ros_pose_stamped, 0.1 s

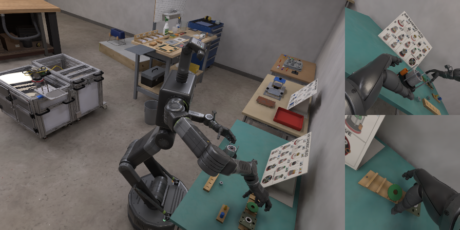R 522 -329 883, 0 0 -100, 95 -33 0, 96, tips 15 -12 123, 24 106 124, 7 106 125, -10 40 66, -22 39 60. L 362 111 903, 19 -98 -9, -98 -19 0, 96, tips 15 12 123, 21 -106 124, 4 -106 125, -13 -107 122, -28 -104 102. Base. Camera 105 -1127 1840, -9 82 -56, 97 21 14
right_pose: {position: {x: 0.5218, y: -0.3290, z: 0.8833}, orientation: {x: -0.814, y: -0.581, z: -0.001, w: 0.002}}
right_gripper: {position: 0.0960}
right_thumb: {thumb_x: 0.0146, thumb_y: -0.0116, thumb_z: 0.1231}
right_index: {index_x: 0.0241, index_y: 0.1056, index_z: 0.1241}
right_middle: {middle_x: 0.0067, middle_y: 0.1061, middle_z: 0.1251}
right_ring: {ring_x: -0.0100, ring_y: 0.0404, ring_z: 0.0662}
right_little: {little_x: -0.0216, little_y: 0.0387, little_z: 0.0595}
left_pose: {position: {x: 0.3618, y: 0.1109, z: 0.9034}, orientation: {x: 0.569, y: -0.470, z: 0.522, w: 0.428}}
left_gripper: {position: 0.0960}
left_thumb: {thumb_x: 0.0151, thumb_y: 0.0120, thumb_z: 0.1231}
left_index: {index_x: 0.0211, index_y: -0.1057, index_z: 0.1242}
left_middle: {middle_x: 0.0040, middle_y: -0.1062, middle_z: 0.1253}
left_ring: {ring_x: -0.0125, ring_y: -0.1069, ring_z: 0.1215}
left_little: {little_x: -0.0281, little_y: -0.1044, little_z: 0.1022}
base: {forward: 0.0000, left: 0.0000, turn_left: 0.000}

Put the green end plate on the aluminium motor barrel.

right_pose: {position: {x: 0.5219, y: -0.3289, z: 0.8799}, orientation: {x: -0.814, y: -0.581, z: -0.001, w: 0.003}}
right_thumb: {thumb_x: 0.0146, thumb_y: -0.0092, thumb_z: 0.1238}
right_index: {index_x: 0.0242, index_y: 0.1037, index_z: 0.1246}
right_middle: {middle_x: 0.0064, middle_y: 0.1056, middle_z: 0.1250}
right_ring: {ring_x: -0.0101, ring_y: 0.0403, ring_z: 0.0658}
right_little: {little_x: -0.0214, little_y: 0.0386, little_z: 0.0594}
left_pose: {position: {x: 0.3618, y: 0.1109, z: 0.9034}, orientation: {x: 0.569, y: -0.469, z: 0.522, w: 0.429}}
base: {forward: 0.0001, left: 0.0000, turn_left: 0.000}
